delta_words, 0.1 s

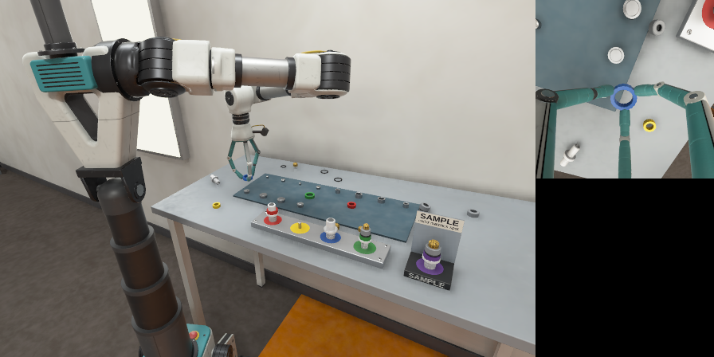R -111 459 1015, 0 100 0, -68 0 -74, 30, tips 0 -23 198, 18 10 199, -18 10 199. Base. Camera 561, -3 42 91, 100 8 0

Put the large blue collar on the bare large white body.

R right 46 up 10 near 43 tipnear 1 close 15t500517495i477485491m522485491 B500500500
